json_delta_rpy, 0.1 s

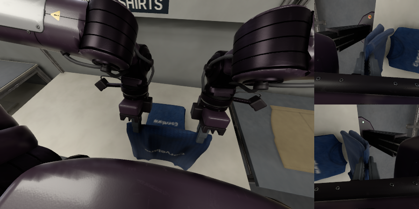R 260 -95 395, -38 -1 -93, -93 -2 38, 8. L 255 106 395, -37 -1 -93, 93 2 -37, 8. Base. Head 11 54. Camera 127 14 722, 58 11 -81, 19 -98 0

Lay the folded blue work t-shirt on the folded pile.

{"right": {"position": {"x": 2.4, "y": 0.8, "z": -6.1}, "rotation": {"roll": 0.3, "pitch": -0.2, "yaw": 0.2}, "grip": 0.05}, "left": {"position": {"x": 1.7, "y": 0.8, "z": -6.3}, "rotation": {"roll": 0.0, "pitch": 0.0, "yaw": 0.2}, "grip": 0.05}}
